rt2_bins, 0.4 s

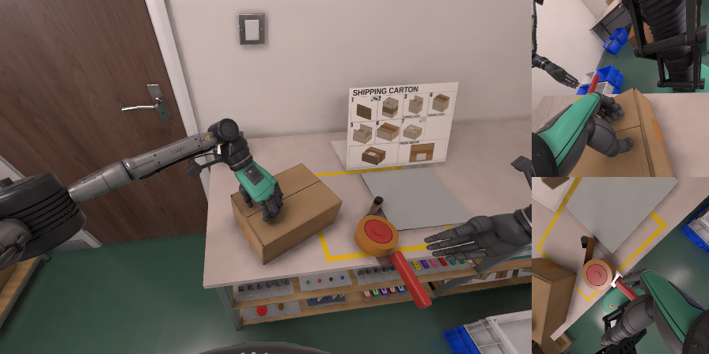R 328 -382 978, -5 89 -45, 32 -41 -85, 96, tips 15 -12 123, 21 106 124, 4 106 125, -12 106 122, -28 104 102. L 428 20 950, 6 -4 -100, 67 74 1, 44, tips 16 -18 125, 21 -77 125, 4 -76 125, -12 -76 122, -27 -79 109. Base. Head 0 45. Camera 89 0 1430, 69 0 -72, 0 -100 0

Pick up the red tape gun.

0 128 128 128 128 128 128 0 128 128 128 128 128 128 128 128 128 128 128 128 128 128 128 127 127 128 127 127 131 138 127 128 127 128 128 128 128 128 128 128 128 128 128 128 128 129 137 124 128 128
